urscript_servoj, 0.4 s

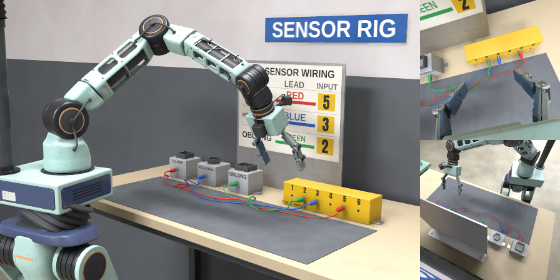R joints 28 48 -62 94 78 68 80, 348 -525 161, 47 -14 -87, -25 -97 1, 115. Torso joints 381. Base. Camera -1170 -1140 517, 86 48 -17, 49 -87 0
servoj([0.4955, 0.8366, -1.0786, 1.6477, 1.3559, 1.1795, 1.3894])
rq_move(43)
set_torso([0.381])
set_base([0.000, 0.000, 0.0000])

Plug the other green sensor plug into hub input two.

servoj([0.5005, 0.8409, -1.0791, 1.6342, 1.3466, 1.1891, 1.4030])
rq_move(0)
